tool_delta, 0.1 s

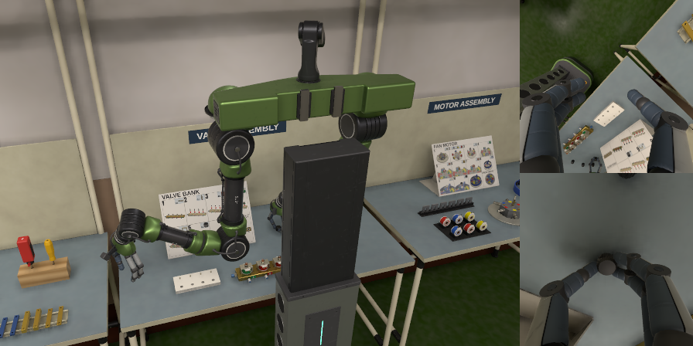R 86 1270 1756, 0 100 0, 84 0 -54, 18, tips 0 -19 145, 12 18 147, -12 14 146. L -445 974 1099, 0 100 0, -79 0 61, 60, tips 0 39 145, 12 -38 146, -12 -38 147. Base. Camera 2111, 0 48 88, 100 0 0

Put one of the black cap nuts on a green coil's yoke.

R496500473500501491485t500515494i500485494m500489496 L500500500500500500501i500501500m500500500 B500500500
